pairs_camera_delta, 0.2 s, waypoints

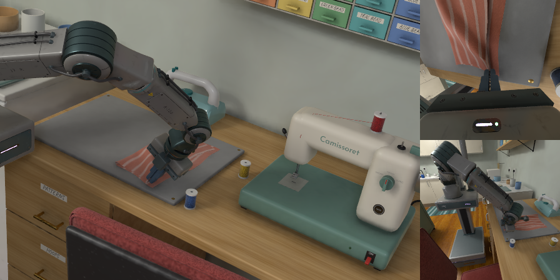R -150 97 1570, -51 58 63, 65 74 -16, 2. Camera 885, 13 -87 -47

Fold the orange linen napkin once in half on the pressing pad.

position x=+2 y=+2 z=-1 rotation rx=+0.0 ry=+0.0 rz=+0.1 grip=-2
